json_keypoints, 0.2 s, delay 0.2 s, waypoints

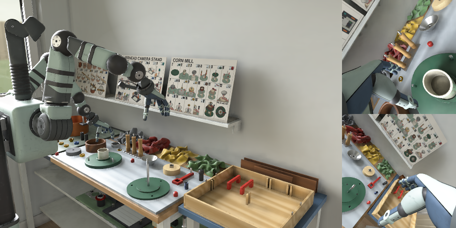R 368 -424 372, 0 0 -100, 100 0 0, 81, tips 13 -10 103, 18 89 104, 3 89 105, -11 90 102. L 491 113 122, 0 0 -100, -95 30 0, 74, tips 12 4 105, 20 -83 105, 5 -82 105, -8 -34 55. Base. Camera -375 -1211 657, 70 66 -25, 68 -73 -1
{"right": {"points": [368.5, -424.6, 492.2, 318.0, -424.4, 372.3, 418.6, -424.3, 372.1], "thumb": [12.5, -10.3, 103.3], "index": [17.8, 89.0, 104.3], "middle": [3.3, 89.5, 105.3], "ring": [-10.6, 89.9, 102.2]}, "left": {"points": [490.3, 113.0, 242.1, 445.8, 126.8, 122.0, 535.5, 98.8, 122.2], "thumb": [12.4, 4.1, 104.6], "index": [20.2, -82.8, 105.4], "middle": [5.2, -82.2, 105.1], "ring": [-8.4, -33.5, 55.1]}, "base": [0.0, 0.0, 0.000]}

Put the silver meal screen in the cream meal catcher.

{"right": {"points": [368.3, -425.2, 492.0, 317.9, -425.1, 372.1, 418.5, -425.1, 372.0]}, "left": {"points": [553.5, 168.1, 236.4, 507.7, 177.3, 116.3, 599.6, 158.8, 116.4], "thumb": [12.2, 4.0, 104.6], "index": [20.1, -82.1, 105.4], "middle": [5.1, -81.9, 105.0], "ring": [-8.4, -33.5, 55.2]}, "base": [0.1, 0.3, 0.000]}
